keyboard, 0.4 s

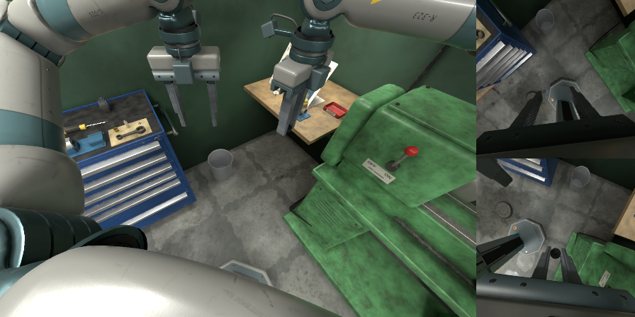R 125 297 334, 0 100 0, 73 0 68, 25. L -103 292 353, -1 100 0, 100 1 2, 70. Base. Head 18 52. Camera 1559, 0 79 61, 100 0 0

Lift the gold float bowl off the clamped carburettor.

R> s1 x9 L> s1 B 52 -14 -5.9
